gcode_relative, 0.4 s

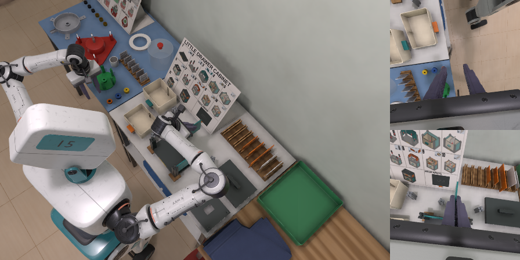R 531 -102 216, 61 -11 -78, -18 -98 0, 3. L 349 340 246, 0 0 -100, -98 18 0, 44. Base. Camera 30 -464 1402, 37 26 -89, 65 -76 5

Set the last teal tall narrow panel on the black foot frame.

T1 G91 G1 X-55.1 Y88.6 Z14.5 A0.0 B0.0 C0.0 S0.0
